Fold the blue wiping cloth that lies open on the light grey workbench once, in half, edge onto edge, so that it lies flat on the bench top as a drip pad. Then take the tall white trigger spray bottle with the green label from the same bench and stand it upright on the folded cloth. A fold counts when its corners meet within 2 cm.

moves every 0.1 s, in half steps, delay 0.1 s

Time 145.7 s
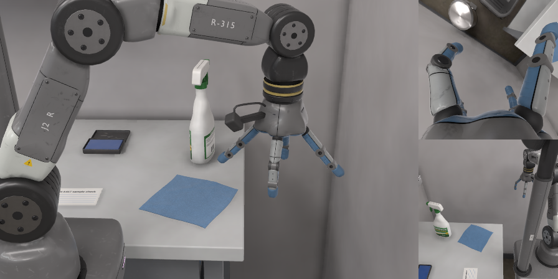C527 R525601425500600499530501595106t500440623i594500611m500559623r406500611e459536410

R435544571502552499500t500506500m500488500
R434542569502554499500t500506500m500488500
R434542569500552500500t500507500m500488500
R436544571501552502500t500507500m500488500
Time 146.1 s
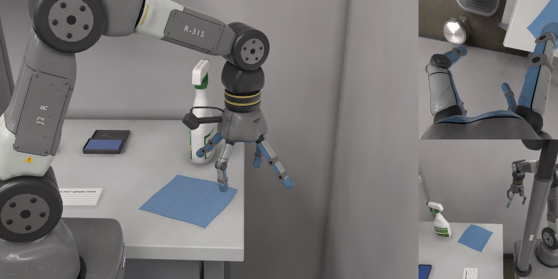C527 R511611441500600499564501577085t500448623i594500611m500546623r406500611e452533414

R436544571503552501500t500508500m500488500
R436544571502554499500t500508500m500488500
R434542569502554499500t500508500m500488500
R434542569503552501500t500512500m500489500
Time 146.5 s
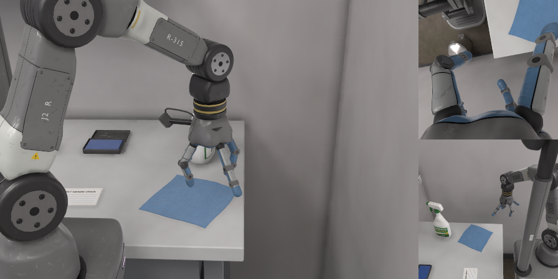C527 R497621457500600499589500546062t500457623i594500611m500533623r406500611e449533419

R436544571503552501500t500512500m500495500
R436544571500552500500t500512500m500496500
R436544571500552500500t500507500
R436544571503552501500t500506498i501500499m500487496r499500499
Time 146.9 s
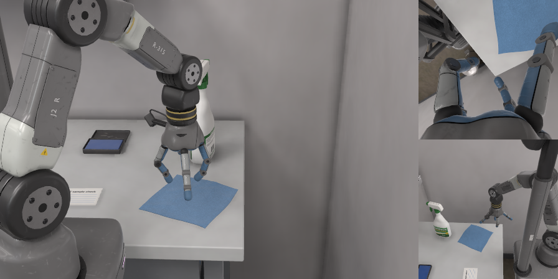C527 R483631473500600499600500509041t500471623i594500610m500525623r406500610e448535427

R436544571503552501500t500504500i502500498m500499500r498500498
R440542568502550499500t500508498i501500499m500490496r499500499
R447538563502546499500t500515495i499500501m500483491r501500501
R455530550503538501500t500500501i503500497m500504501r497500497
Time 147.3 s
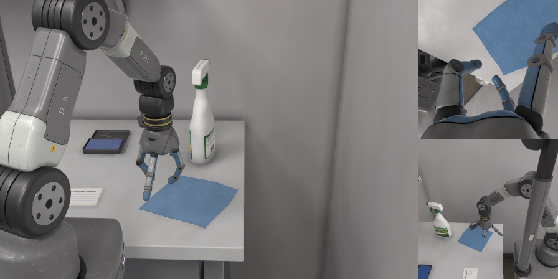C527 R470641488501600499596499471026t500478622i594500611m500517621r406500611e446541439

R465522536503528501500
R481510519502516499500i503500497r497500497
Ri503500497r497500497
Rm500503501
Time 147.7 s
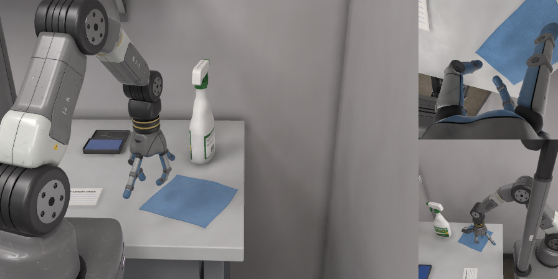C527 R464646495500600500589499455032t500477623i593500611m500522622r407500611e444545446

R501498497
hold
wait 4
R499496496
hold
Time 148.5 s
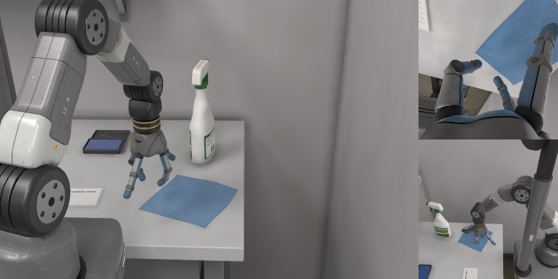C527 R464646495500600500589500455034t500476623i593500611m500523623r407500611e444545446

hold
hold
R492524507
R485552513
R485564513
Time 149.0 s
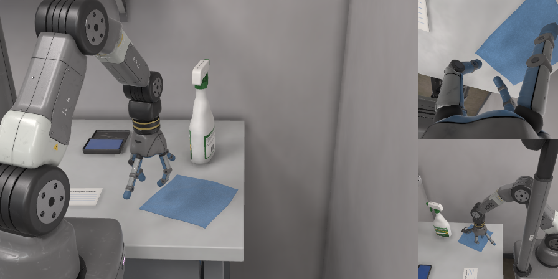C527 R463648495500600500589500455034t500476623i593500611m500523623r407500611e444546447

R488560510500500500500
R493548504
R496532501
R497514499
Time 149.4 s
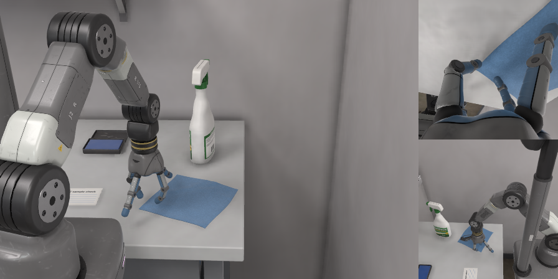C527 R461661498500600499589500455034t500476623i593500611m500523623r407500611e445553454

hold
R499498498
R499498498
hold
R499500498
R499502498
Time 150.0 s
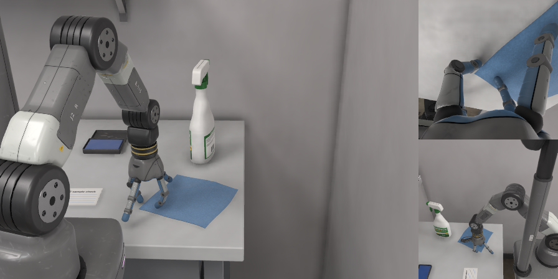C527 R461663498500600500589500455034t500476623i593500611m500523623r407500611e446554455

R499502498
hold
R499504498
hold
R499502498m500501501
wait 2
Rt500505500i503500497m500496501r497500497
hold
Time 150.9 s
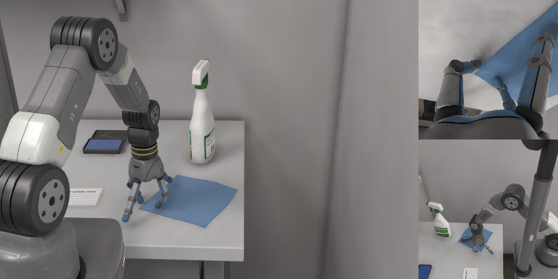C527 R461663498500600500589500455034t500476623i593500611m500523623r407500611e446555455

Rt500505500m500496500
Rt500505500m500495500
Rt500505500m500496500
Rt500505500m500496500
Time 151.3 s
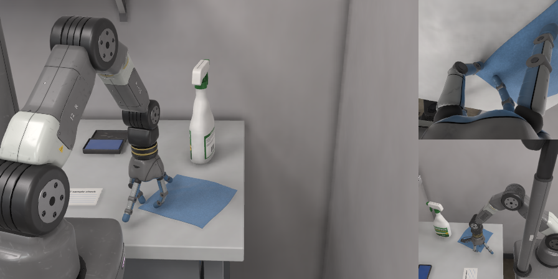C527 R461663498500600500589500455023t500482623i593500611m500518623r407500611e446555455

R499502496t500505500m500496501
Rt500505500m500496501
Rt500505500m500496500
Rt500505500m500495500
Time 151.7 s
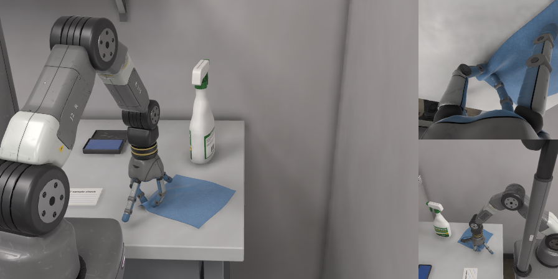C527 R461663498500600500589500455012t500488623i593500611m500513623r407500611e446555455

Rt500505500m500495500
Rt500505500
Rt500505500m500496501
Rt500505500m500496501
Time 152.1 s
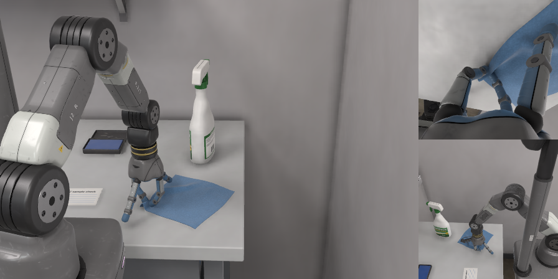C527 R461663498500600500589500455001t500493624i593500611m500508623r407500611e446555455

Rt500506499m500495500
Rt500507499m500499499
R499504498t500507497i503500498m500493497r497500498
Rt500508496i501500499m500491496r499500499
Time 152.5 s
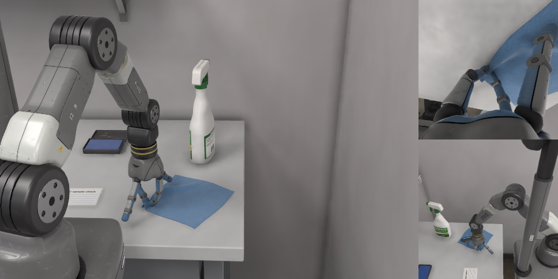C527 R461663498500600500589500455000t500495625i593500611m500508625r407500611e446554455

Ri499500501r501500501
R501504496
R503490495501500502500i496500503r504500503
R506472492502500506500i498500502r502500502
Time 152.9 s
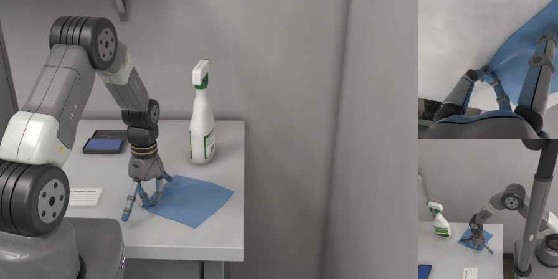C527 R461663498500600500589500455000t500494625i593500612m500507625r407500612e446554455

R513452488505500509500
R522440483506500511500i498500501r502500501
R531440478506500511500i499500501r501500501
R540446473506500511500i499500501r501500501
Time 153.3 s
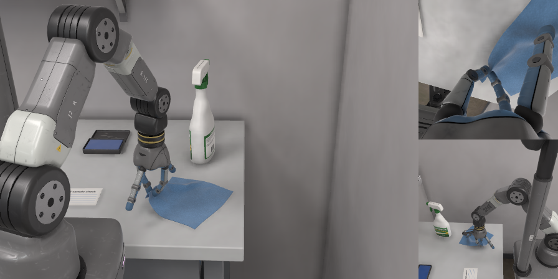C527 R465652496493600503589508455000t500494625i590500614m500507625r410500614e447549449

R548460466506500513500i498500501r502500501
R555476461507500515500i500500499r500500499
R555500461507500515500i501500499r499500499
R553522462506500513500i498500501r502500501
